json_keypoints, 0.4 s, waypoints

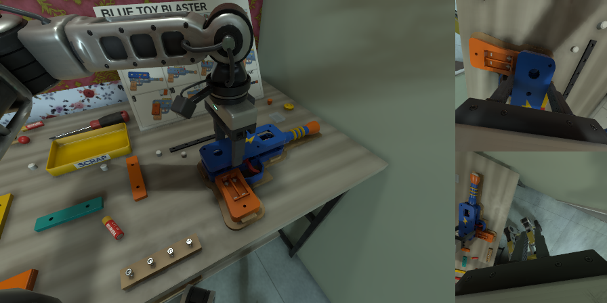R 322 -269 287, 0 0 -100, -26 -97 0, 15. L 395 75 60, 0 0 -100, 77 64 0, 65. Base. Head 12 45. Camera 120 17 331, 69 15 -71, 21 -98 0
{"right": {"points": [321.9, -269.1, 407.0, 326.4, -252.1, 287.0, 317.2, -286.2, 287.0]}, "left": {"points": [395.1, 75.1, 179.6, 427.8, 102.3, 59.6, 362.1, 48.0, 59.6]}, "base": [0.0, 0.0, 0.000], "head": [0.211, 0.785]}

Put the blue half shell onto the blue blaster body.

{"right": {"points": [321.9, -269.2, 406.8, 326.5, -252.2, 286.8, 317.2, -286.3, 286.8]}, "left": {"points": [397.1, 74.7, 177.2, 426.4, 99.0, 57.2, 367.6, 50.4, 57.2]}}
